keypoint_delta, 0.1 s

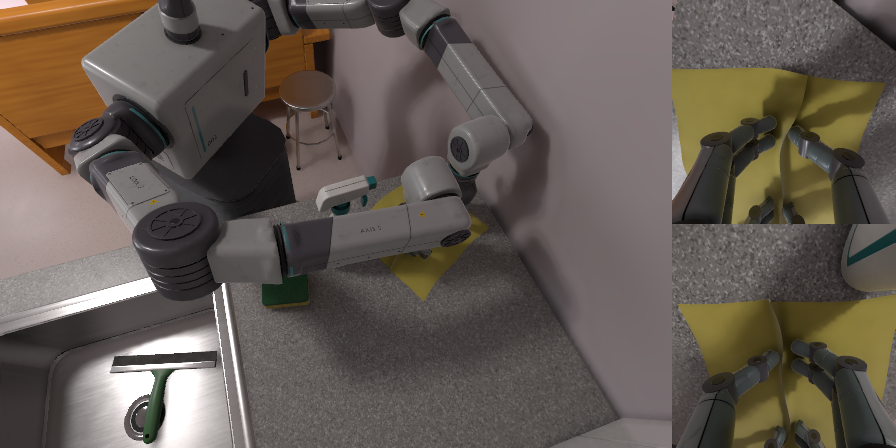R 150 675 301, 1 100 -1, -69 1 72, 12, tips 0 -14 145, 12 16 146, -12 15 146. L 241 675 389, 1 100 -1, 69 -1 -72, 12, tips 0 13 145, 12 -16 146, -12 -16 146. Camera 1602, -1 88 47, 100 1 0

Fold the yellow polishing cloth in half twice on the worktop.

R502504499496501502505501493t500504501i500497500m500496500 L502505499497499503507499493t500495500i500504500m500504500
